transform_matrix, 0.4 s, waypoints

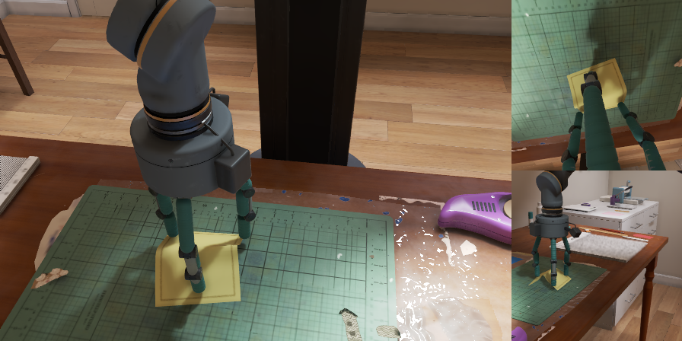R 658 -66 27, 0 0 -100, 59 -81 0, 94. Camera 1009 82 498, -72 -16 -68, -17 98 -4
matrix: 0.808 0.589 -0.003 0.658 0.589 -0.808 0.003 -0.066 -0.001 -0.005 -1.000 0.027; gripper: 0.094

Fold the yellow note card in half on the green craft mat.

matrix: 0.810 0.586 -0.002 0.659 0.586 -0.810 0.001 -0.069 -0.001 -0.002 -1.000 0.031; gripper: 0.079
